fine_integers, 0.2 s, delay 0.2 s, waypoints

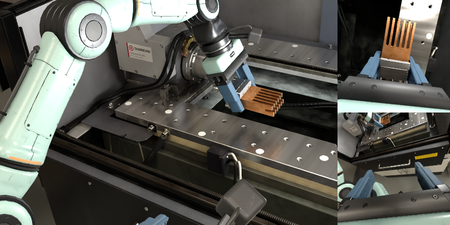R 259 -60 1179, 31 77 -56, 79 -54 -29, 94. L 466 482 1013, 36 -18 -92, -70 -71 -13, 58. Camera 207 -373 1546, 9 84 -53, 98 -16 -10
25919,-6047,117891,-21190,-9282,-8818,9400,46583,48162,101269,28106,-11954,6309,5764

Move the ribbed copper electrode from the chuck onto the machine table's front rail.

25899,-6099,117972,-21189,-9262,-8808,9400,43714,44688,97829,27281,-11182,5375,4756
